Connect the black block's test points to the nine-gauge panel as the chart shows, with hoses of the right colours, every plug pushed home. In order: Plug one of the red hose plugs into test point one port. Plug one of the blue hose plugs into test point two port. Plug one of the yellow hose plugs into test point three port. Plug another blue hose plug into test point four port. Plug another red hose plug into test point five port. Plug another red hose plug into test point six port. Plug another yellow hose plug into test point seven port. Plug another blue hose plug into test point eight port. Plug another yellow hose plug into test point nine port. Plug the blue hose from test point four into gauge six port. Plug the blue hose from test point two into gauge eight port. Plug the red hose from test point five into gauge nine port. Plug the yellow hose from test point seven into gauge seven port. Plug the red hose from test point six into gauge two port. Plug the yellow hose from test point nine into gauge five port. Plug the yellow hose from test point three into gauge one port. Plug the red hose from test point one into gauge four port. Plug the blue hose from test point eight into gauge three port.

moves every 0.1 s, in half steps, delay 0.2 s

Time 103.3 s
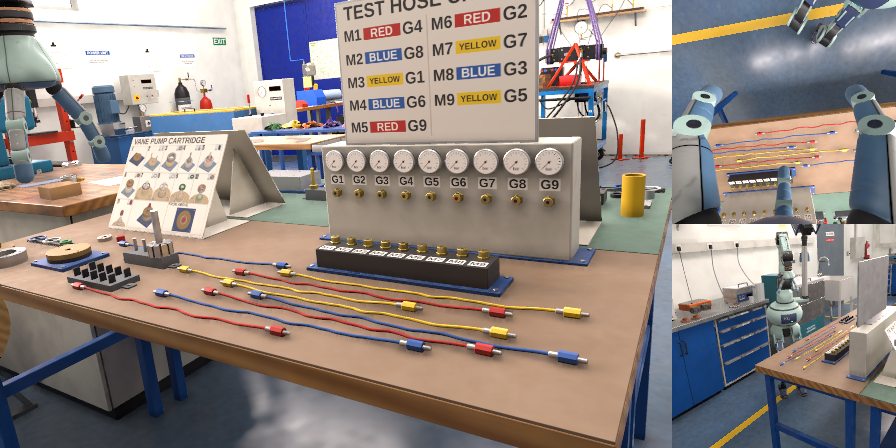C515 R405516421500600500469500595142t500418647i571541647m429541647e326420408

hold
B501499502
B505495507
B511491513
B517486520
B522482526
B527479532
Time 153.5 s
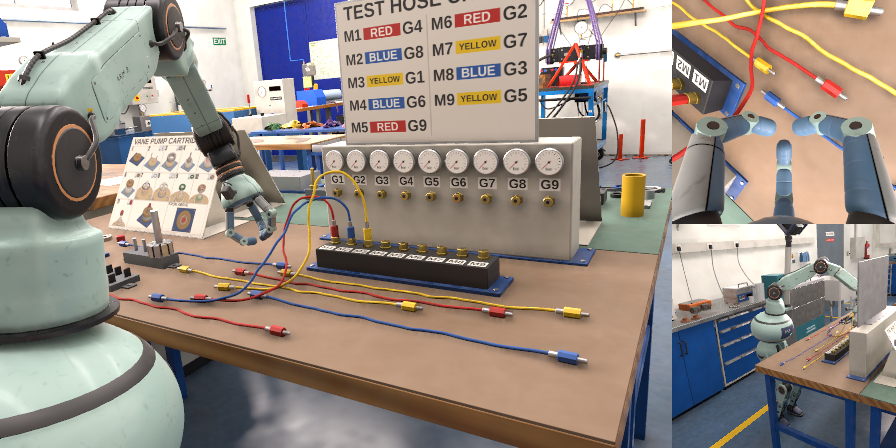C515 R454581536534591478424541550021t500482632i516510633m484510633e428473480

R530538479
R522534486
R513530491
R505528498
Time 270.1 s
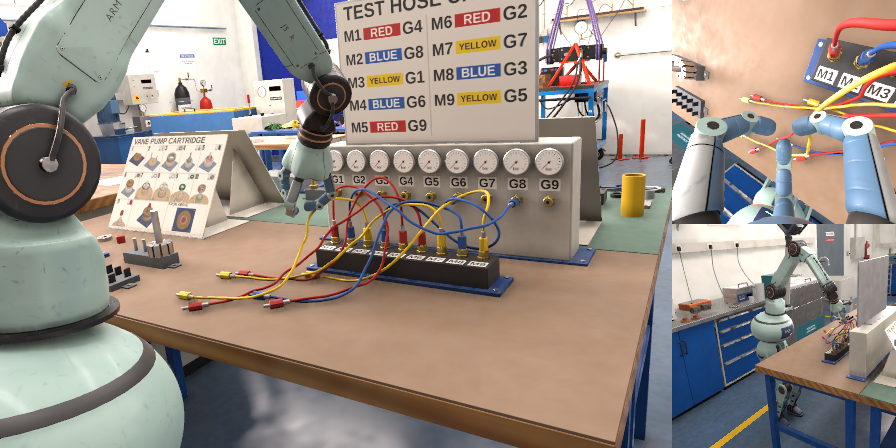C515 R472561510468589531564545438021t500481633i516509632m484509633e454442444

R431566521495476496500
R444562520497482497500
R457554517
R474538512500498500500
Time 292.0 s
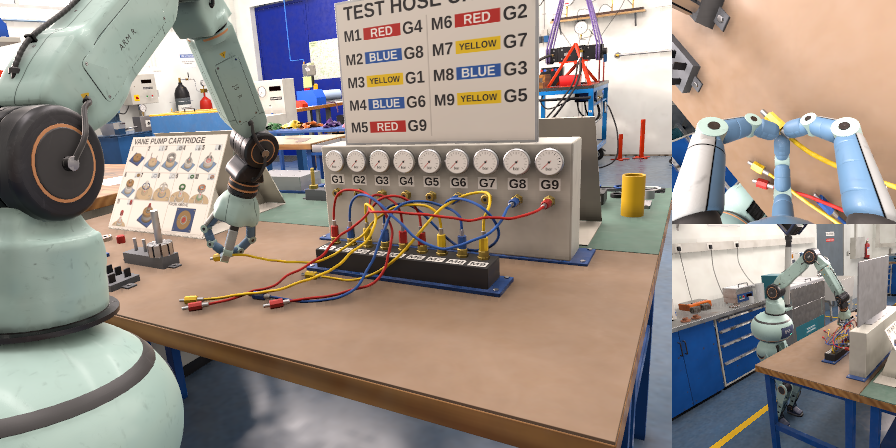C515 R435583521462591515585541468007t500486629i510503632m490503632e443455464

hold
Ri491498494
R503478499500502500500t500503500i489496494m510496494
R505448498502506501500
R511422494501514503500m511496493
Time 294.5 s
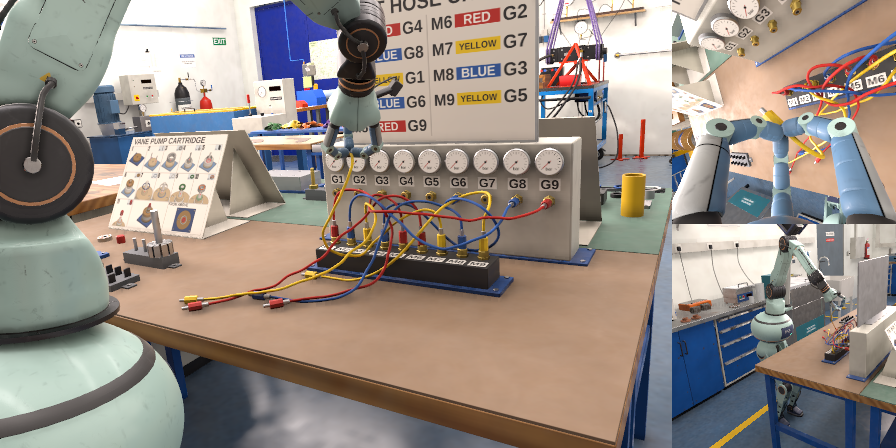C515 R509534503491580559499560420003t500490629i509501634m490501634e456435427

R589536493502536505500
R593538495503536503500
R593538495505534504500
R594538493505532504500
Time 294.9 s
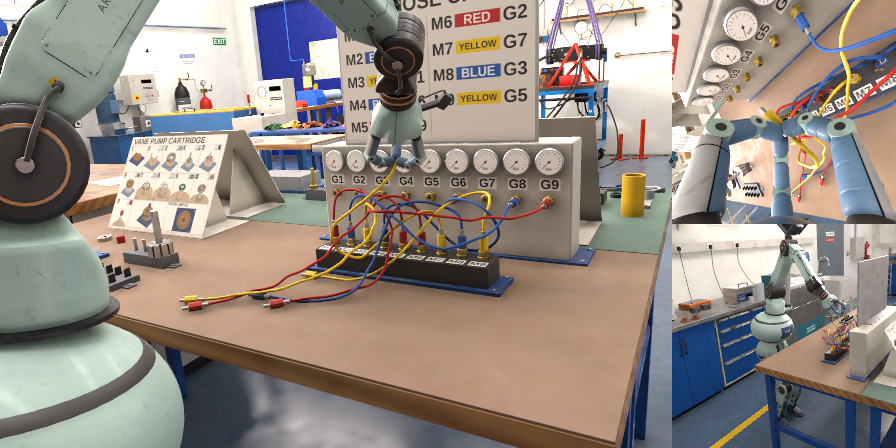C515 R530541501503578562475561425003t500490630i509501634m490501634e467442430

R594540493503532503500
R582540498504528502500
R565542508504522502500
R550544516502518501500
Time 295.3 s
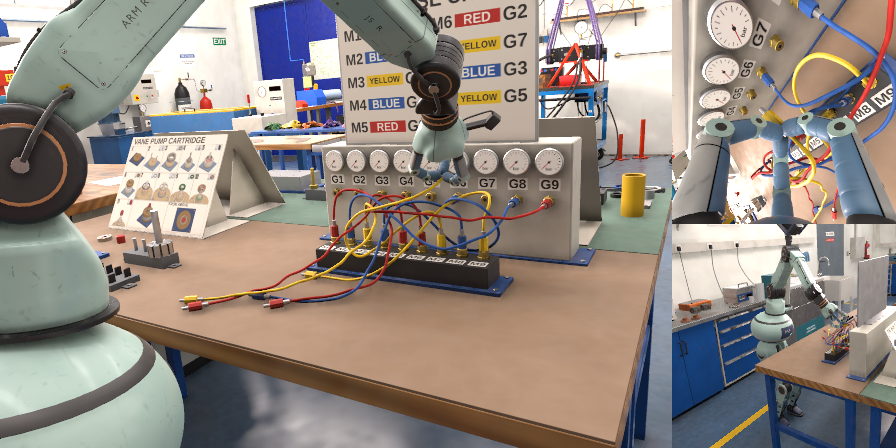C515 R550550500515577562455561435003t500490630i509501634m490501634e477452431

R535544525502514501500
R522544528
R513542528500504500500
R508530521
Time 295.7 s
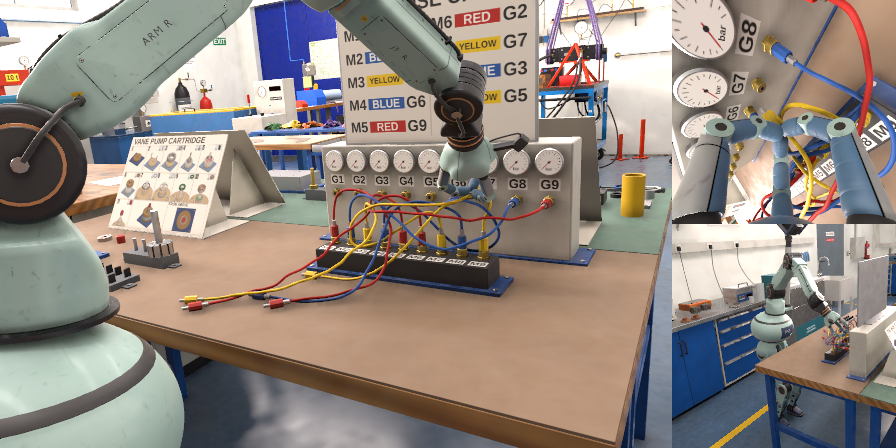C515 R560559503521576561447561441003t500490630i509501634m490501634e484462435

hold
hold
hold
R507500508500496500500
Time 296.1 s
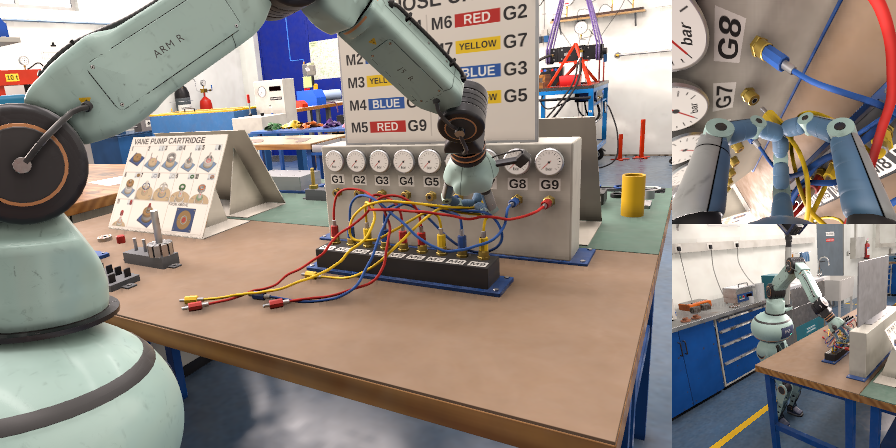C515 R562564507521577561446561442003t500490630i509501634m490501634e485465437

R514500513500494500500
R512502512497496501500
R507504510497498501500
R504502511500498500500
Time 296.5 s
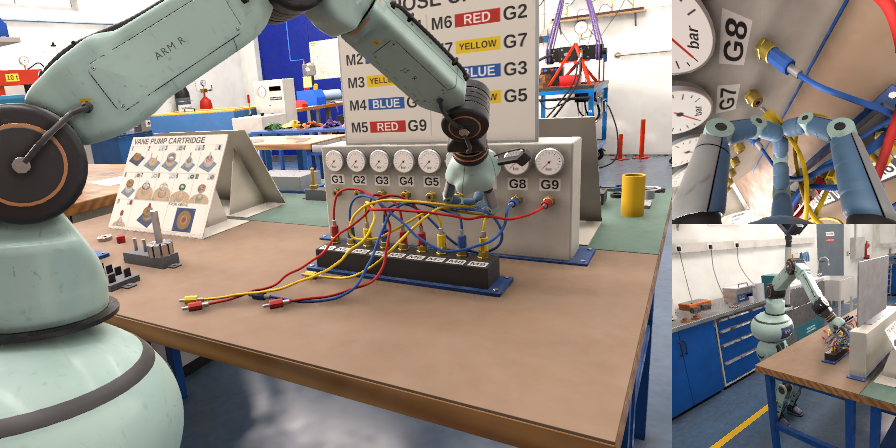C515 R564564508520577561447561440003t500490630i509501634m490501634e486468438

R502502510
R505502509
R505502509
hold
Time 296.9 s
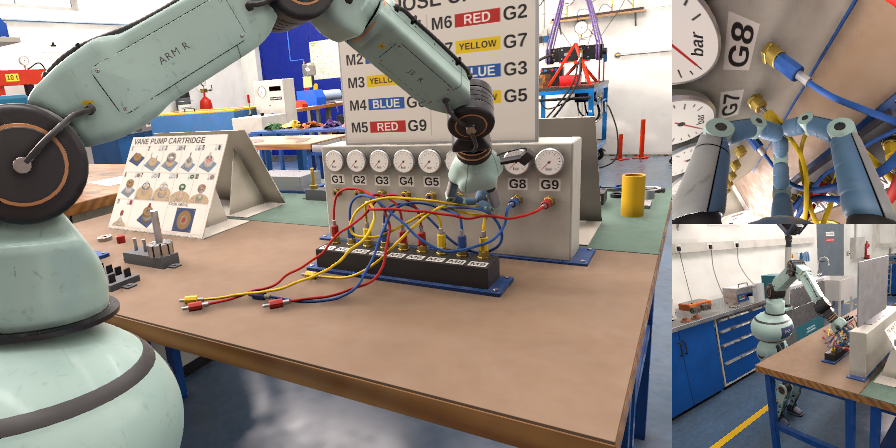C515 R564564510519577560448560439003t500490630i509501634m490501634e487470439

R502500505
hold
hold
R505500509
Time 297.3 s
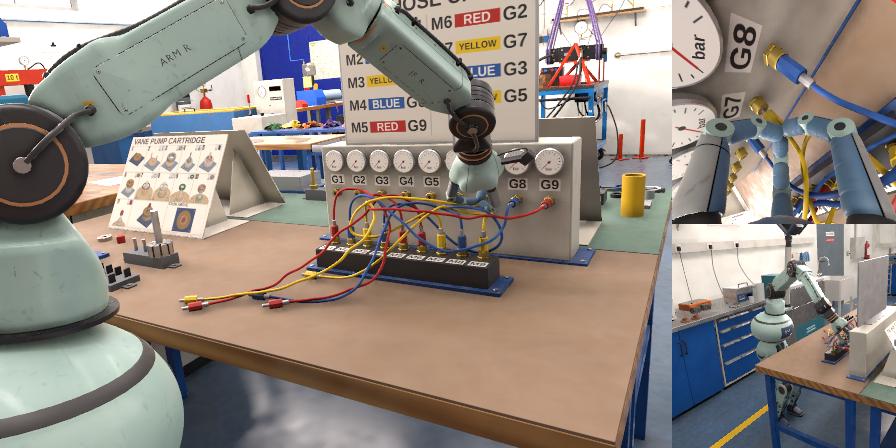C515 R565565511519577560448560439002t500491629i509501634m490501634e487470439

R509500515
R509500518
R511500518
R512502521
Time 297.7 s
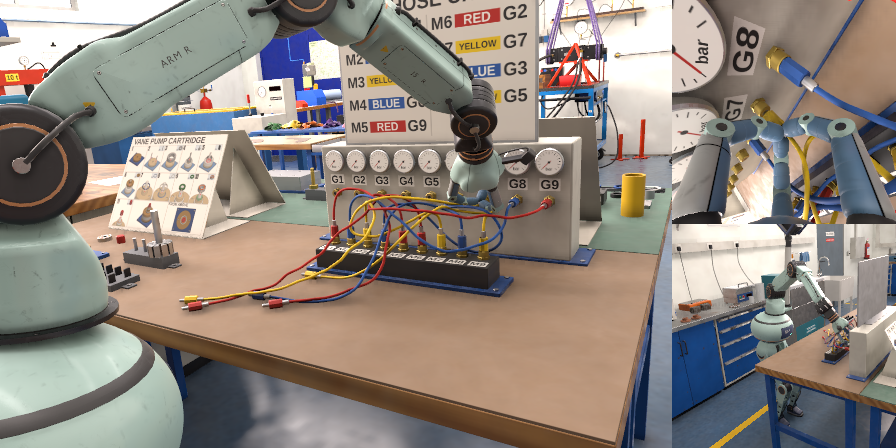C515 R566564512519577560448560439002t500491629i509502634m490502634e488472440

R512502521
Rt500501500
hold
R502504510
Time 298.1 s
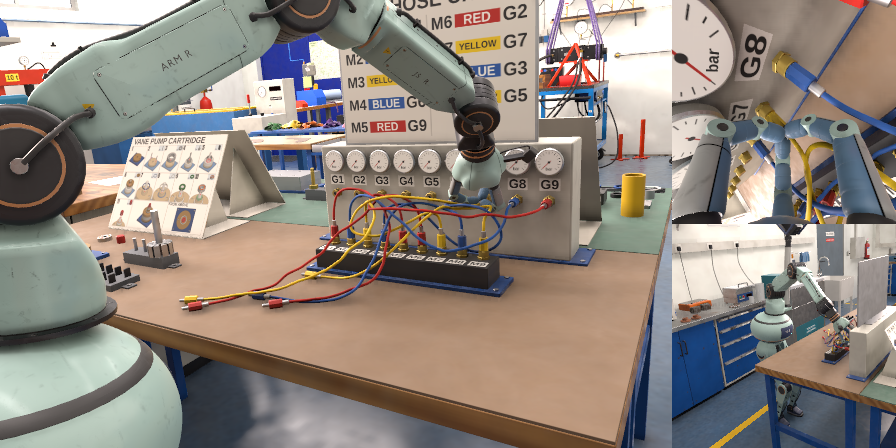C515 R567564513519577560448560439003t500492629i509505634m490504634e488473440

R497504501
R497504501
hold
hold
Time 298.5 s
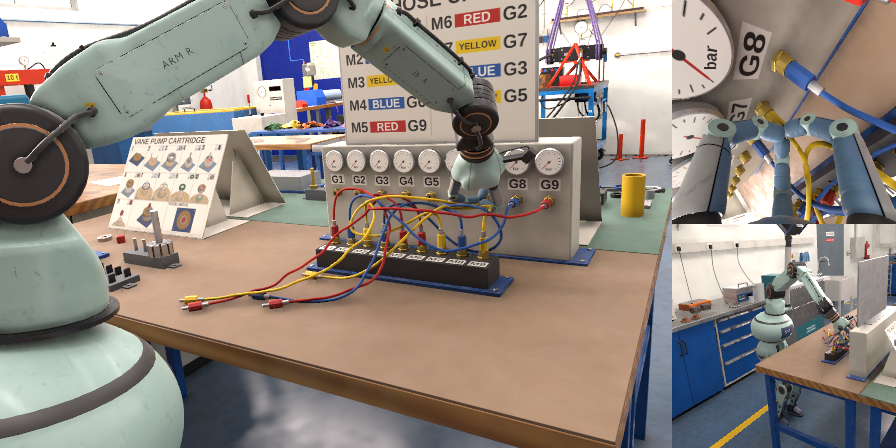C515 R566564513519577561448560440002t500492629i509503634m490502634e488472440

hold
Rt500499500i491497493m509498493
Rt500494502i500503497m500503497
Rt500491503i506506498m494507498
Rt500490504i507507499m493507499
Rt500491504i507506500m493507500
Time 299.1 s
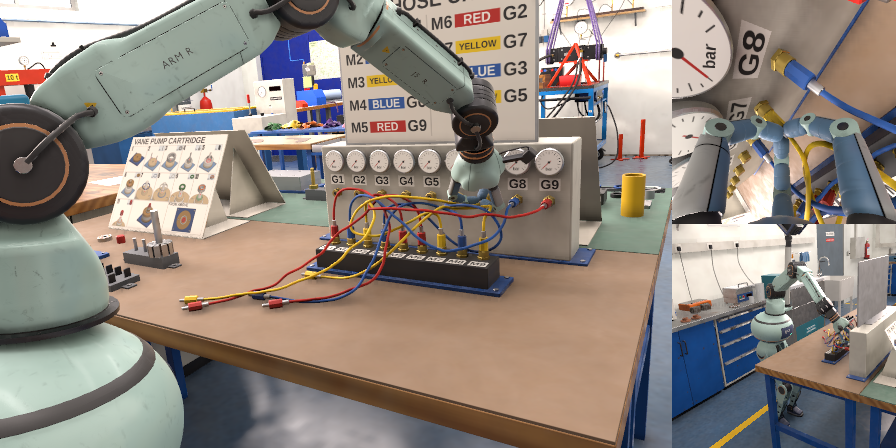C515 R566564513519577561448560440007t500488629i511504632m489504632e488472440

Rt500493504i504503501m497503501
Rt500496502i501501500m500501500
Ri499500500
Rt500499501m501499500
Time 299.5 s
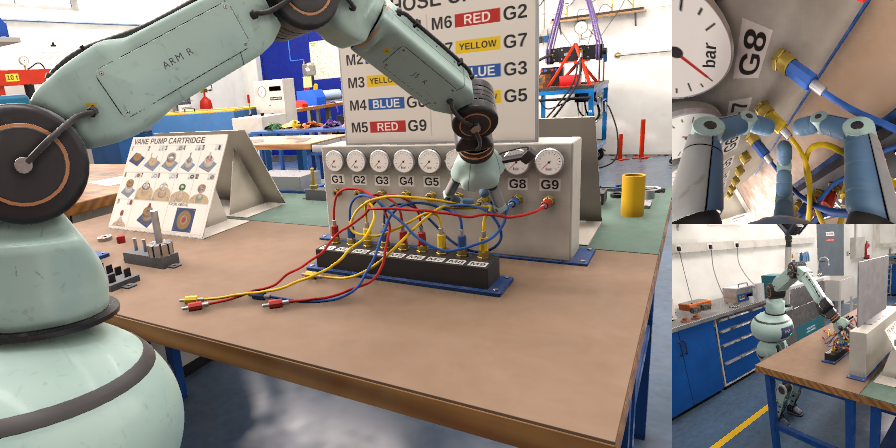C515 R566564513519577561448560439024t500479634i517510632m484510632e488472440

R501498498t500502499
R498478490t500503499
R492454479500498500500
R476434471499490497500t500502499
R456430471499478497500
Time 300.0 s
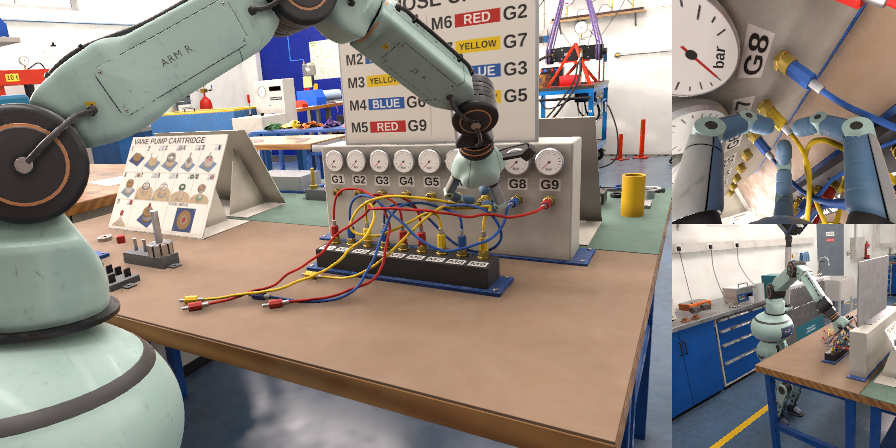C515 R566559511519577561448560439021t500480633i516510632m484509632e486468438

R438438478499470497500
R426452483498466495500
R423462491498464495500
R425466496497462497500
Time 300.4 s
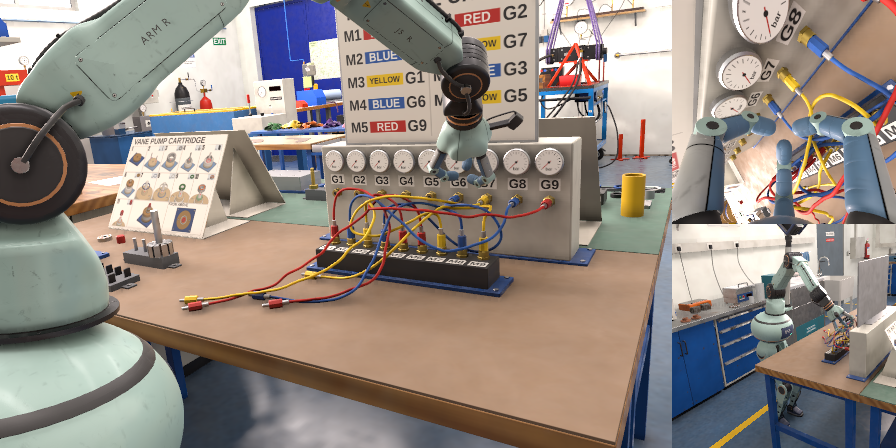C515 R553546506510577563463562430020t500482632i516510632m484509632e479455433

R429470496497462497500
R433474493498464495500
R433478493498464495500
R432482495498462495500
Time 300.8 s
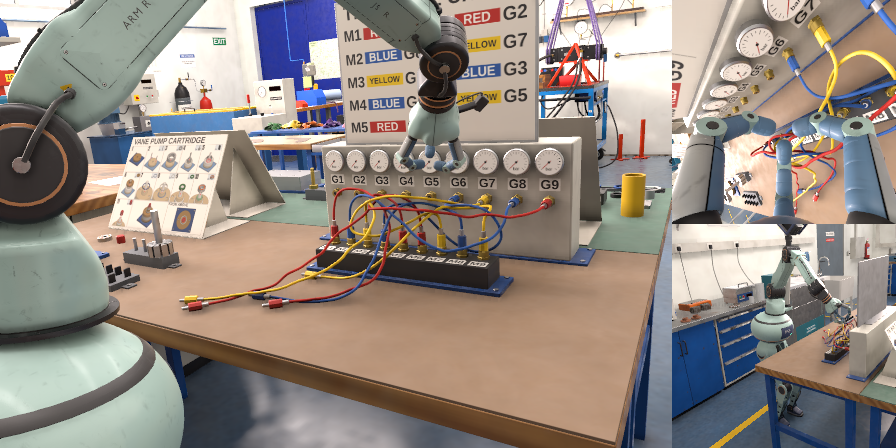C515 R537540504496578563486562422020t500482632i516510632m484509632e472447431

R434488494497462497500
R439492494497464497500
R440498492500464496500
R440500492500464496500
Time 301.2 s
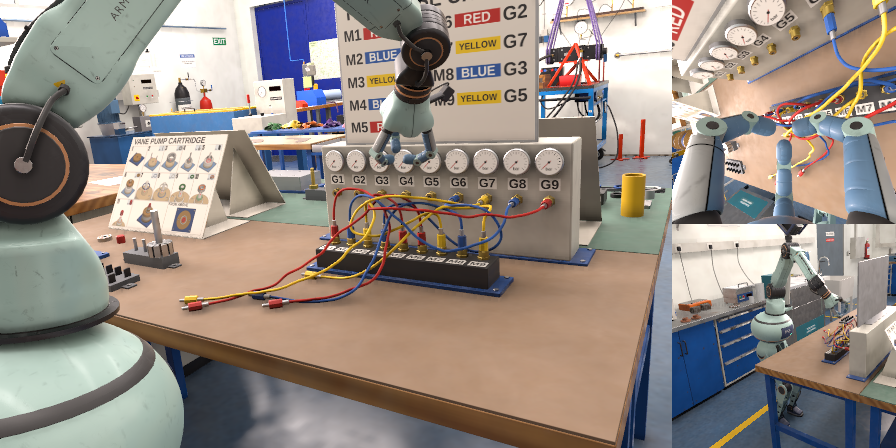C515 R522537503483579558510560421020t500482632i516510632m484509632e467443430

R438506491498464495500
R439508489498464495500
R441510490498464495500
R442512491497464497500
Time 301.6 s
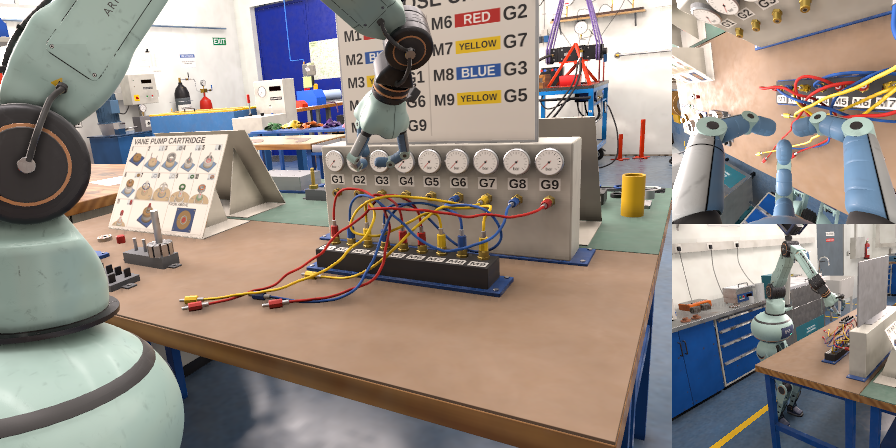C515 R508538501472581552534559427020t500482632i516510632m484509632e463440431

R442516491497464497500
R442520491498464495500
R443524489498464495500
R445526490498464495500
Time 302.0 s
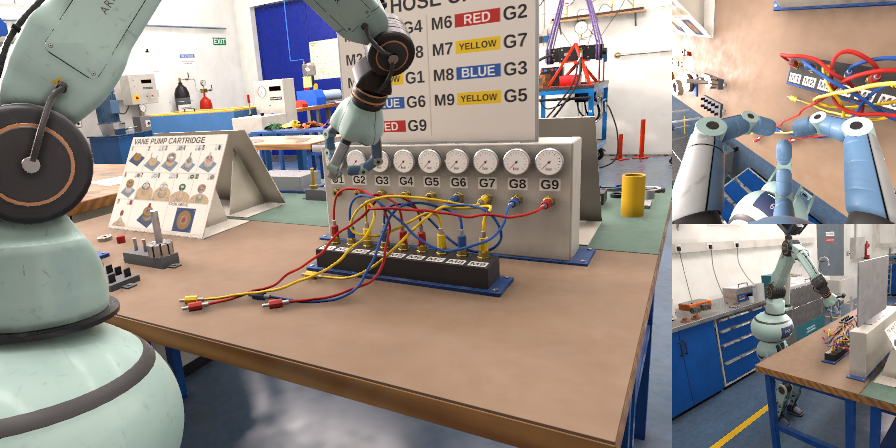C515 R495541498462583542555556438020t500482632i516510632m484509632e460439432

R447528491498464495500
R447530491498464495500
R447530491498464495500
R448528489498464495500
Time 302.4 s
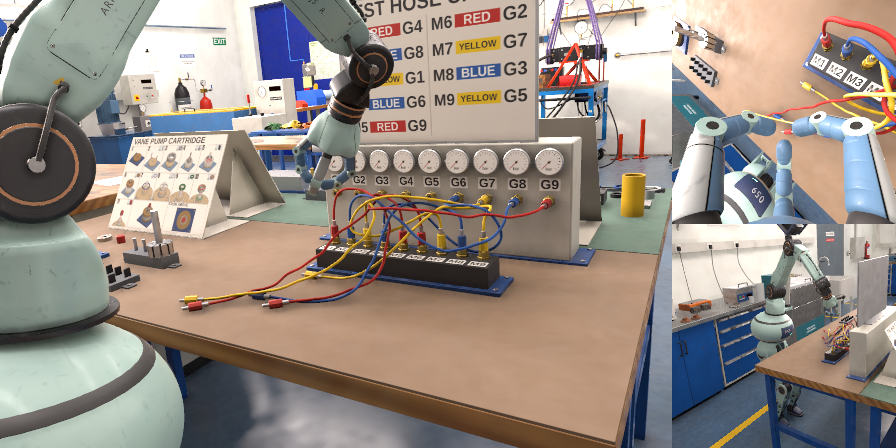C515 R483547496456585530572553455020t500482632i516510632m484509632e458439435

R446528488498464495500
R446530488498466495500
R443532489498466495500
R440532487498464495500
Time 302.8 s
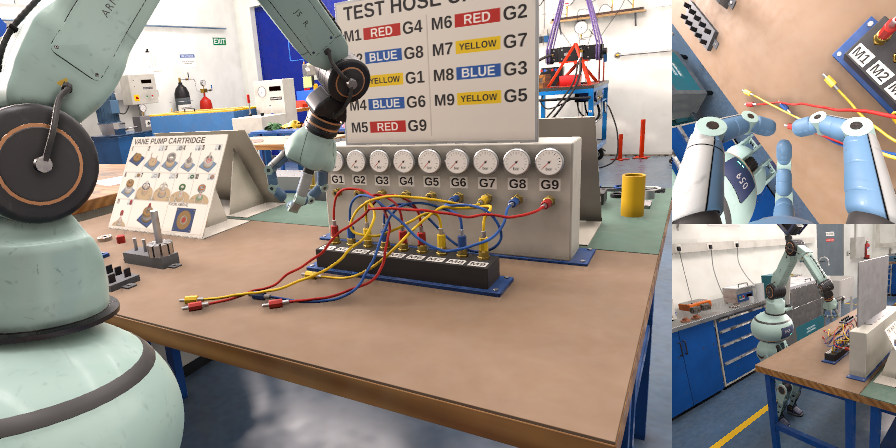C515 R471554493454587516584549475020t500482632i516510632m484509632e455440438

R436532486498464495500
R433536487498464495500
R429542487498464495500
R427548486498466495500
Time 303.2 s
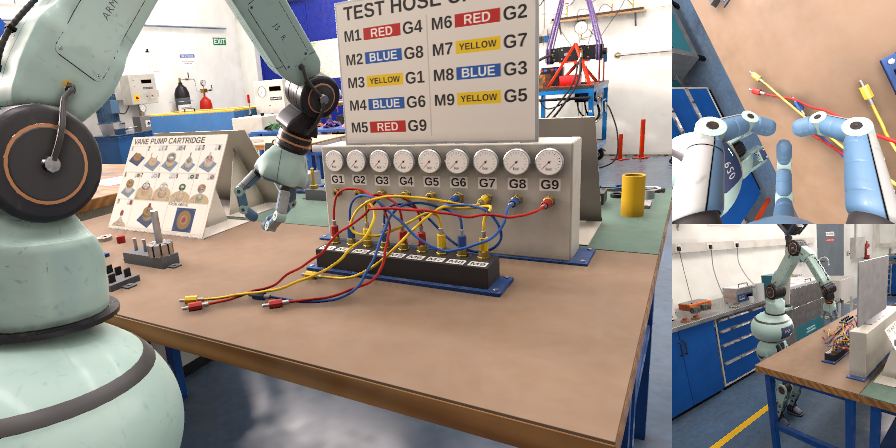C515 R457562490455589502589545498020t500482632i516510632m484509632e451440443

R432554486500468496500
R441558486500472496500
R452556489500482496500
R465550490501490498500
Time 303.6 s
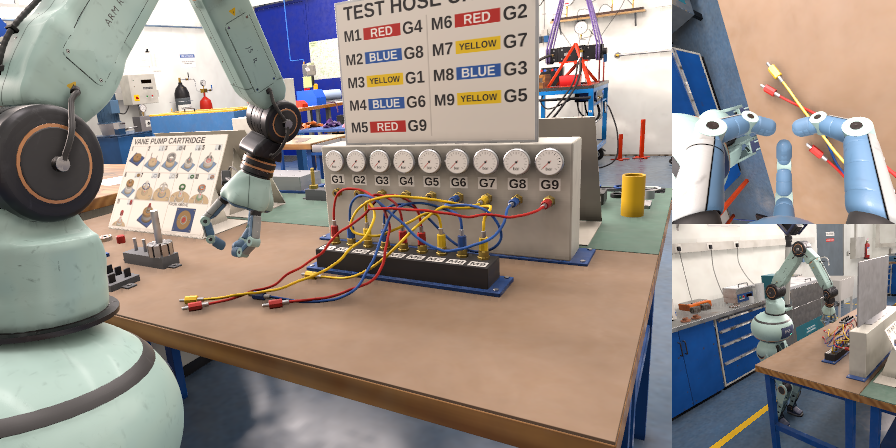C515 R443573487459591491589542520020t500482632i516510632m484509632e447443450

R483530494
R495510497500500500500
hold
hold
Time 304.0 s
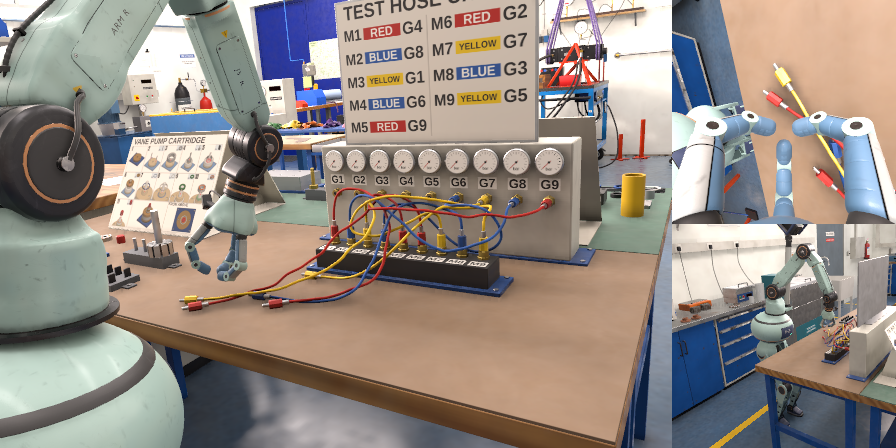C515 R438580485461591490588541524020t500482632i516510632m484509632e446446454

R486514498500498500500
R470530493
R468540494500496500500
R470540497
R479534497500498500500
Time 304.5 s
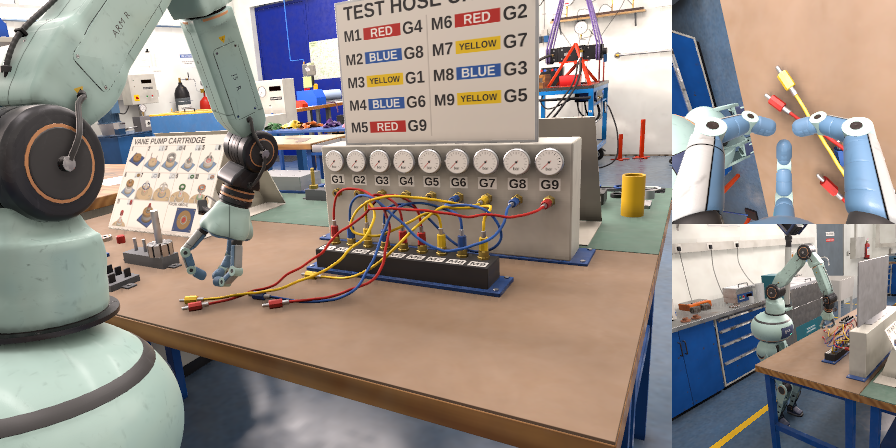C515 R434585484461591489588541525020t500482632i516510632m484509632e445449457

R488526497
R495526497
R497524501
R500514500
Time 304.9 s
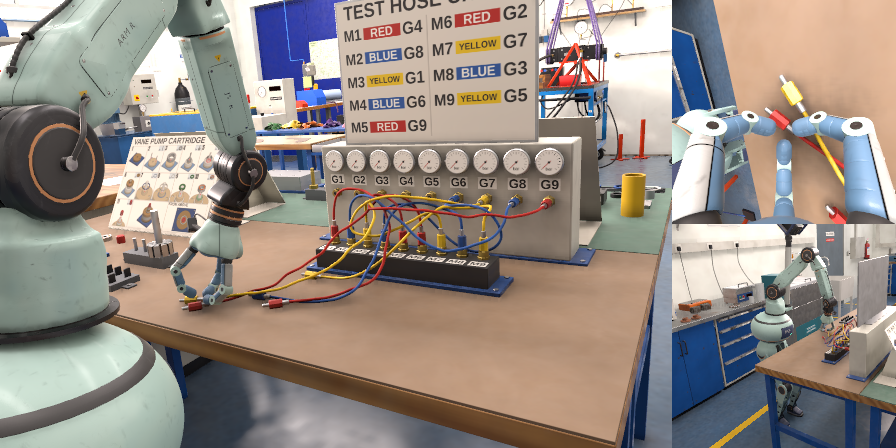C515 R430592484461591488587541526020t500482632i516510632m484509632e445454462

hold
Rt500501502i501500501
hold
Rt500503502i497498501m504498500
hold
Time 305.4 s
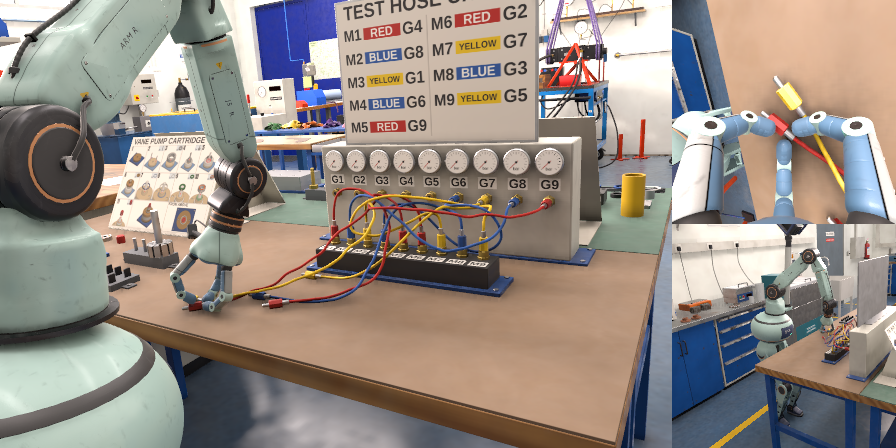C515 R430593484461591488587541526021t500481631i516509632m484509632e445454462

Rt500503501i496498500m504497500
Rt500503501i496497500m504497500
Rt500503501i496497500m504497500
Ri496498500m504498500
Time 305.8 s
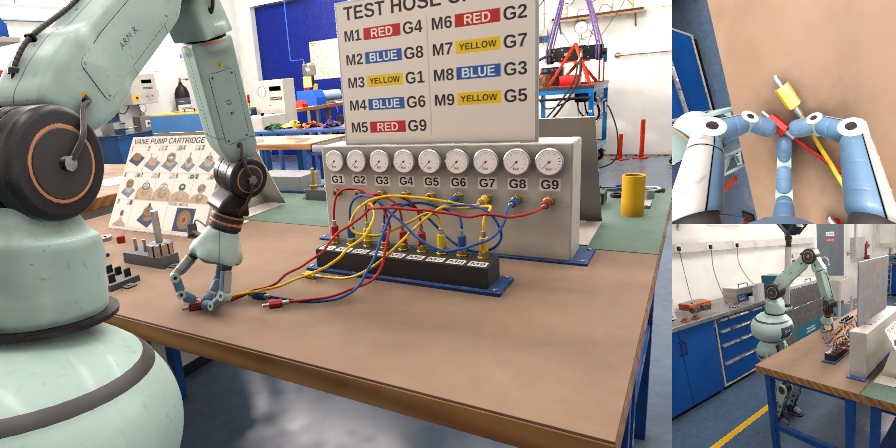C515 R430593484461591488587541526014t500482631i512507632m489506633e445454462

Rt500499501i499500499m501500499
Rt500503499i495498496m505498496
Rt500506498i491496494m508496494
Rt500507497i490495493m510495493
hold
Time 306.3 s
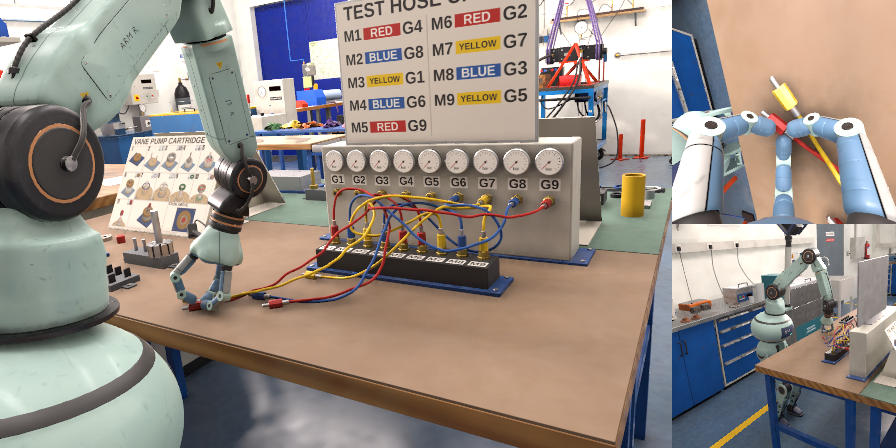C515 R430593484461591488587541526012t500481631i511506633m490505633e445455462

Rt500504499
hold
hold
hold
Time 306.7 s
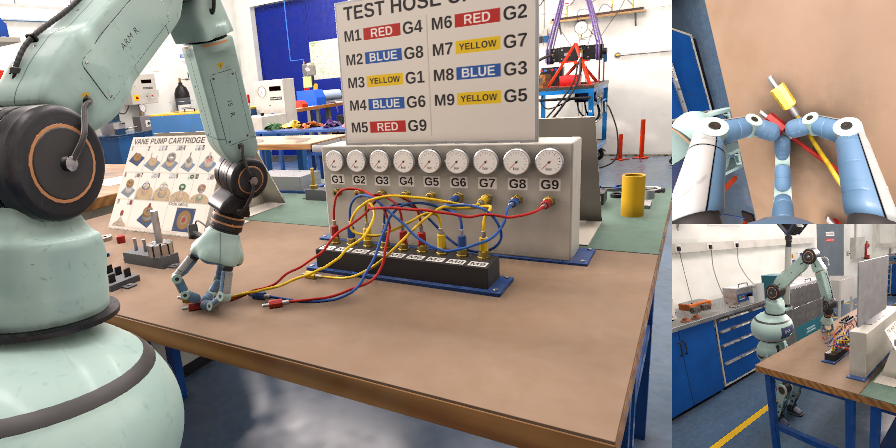C515 R430594484461591489587541526008t500487628i511504632m490504632e445455462

R498494499
R496482498
R498470499t500502501i489496493m510496493
R500464500m511496493
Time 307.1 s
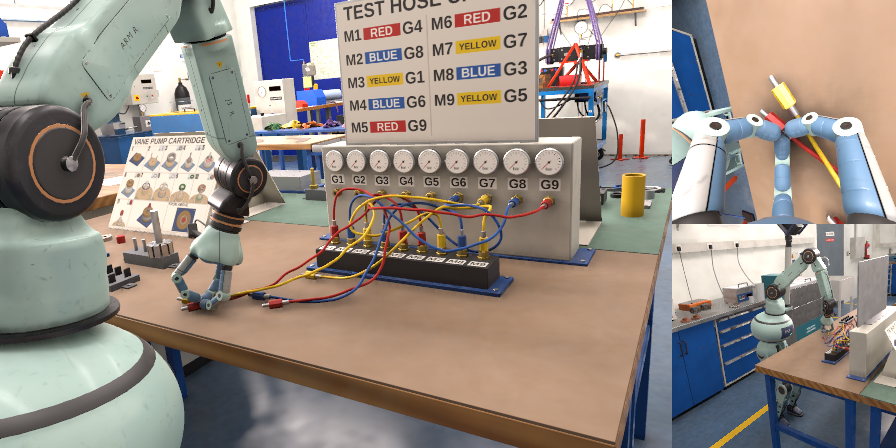C515 R430592484461591489588541526007t500487628i511504632m490503632e445453461

R499460502
R499460502
R499474502
hold
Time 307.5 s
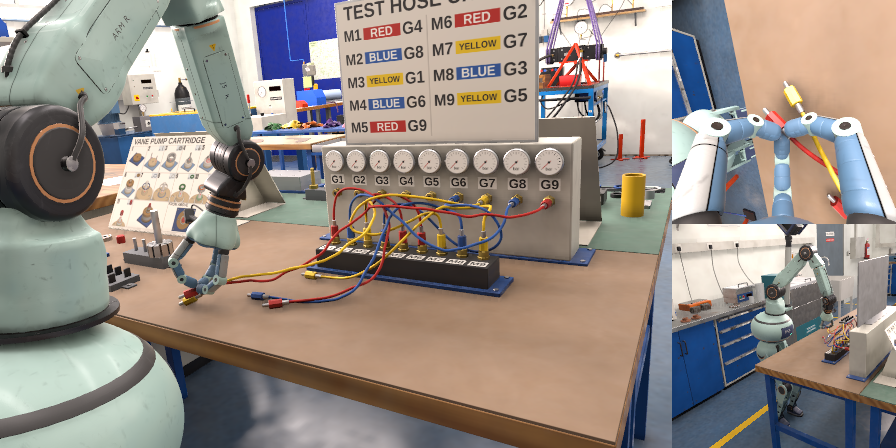C515 R430584484461591489588541526005t500488629i510503632m491502633e443447456

hold
hold
hold
R502470501499506502500
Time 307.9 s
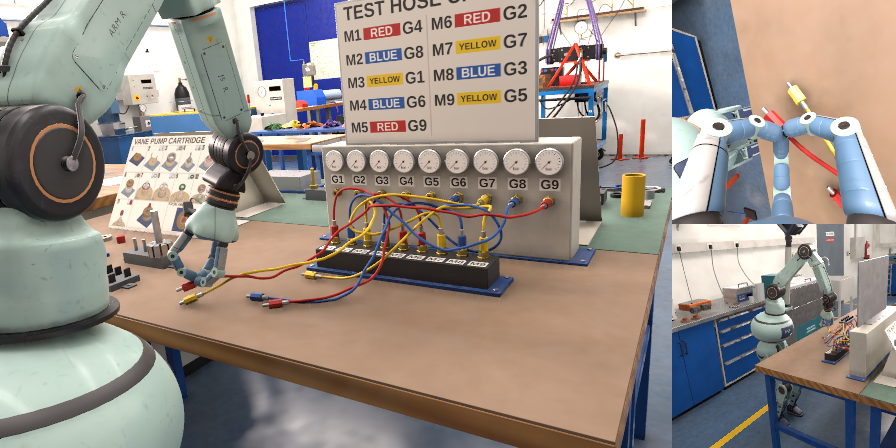C515 R430583484461591488588541526004t500489628i510502632m491501633e442447456

R505436503500512504500
R511418505499522506500
R515416511498532510500
R517420515499536513500
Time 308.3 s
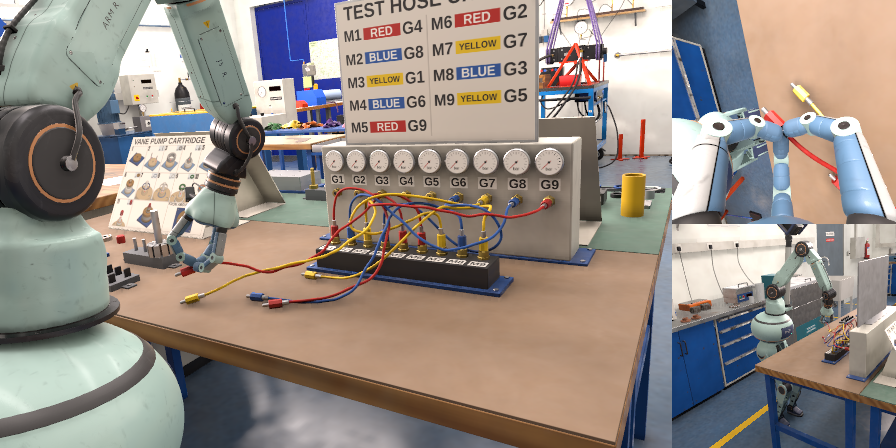C515 R431571485458590492589543518004t500489628i510502632m491501633e441440448

R521428516499536513500
R524436520499536513500
R526444525499534511500t500501501i488497494m512497493
R529450529499534511500
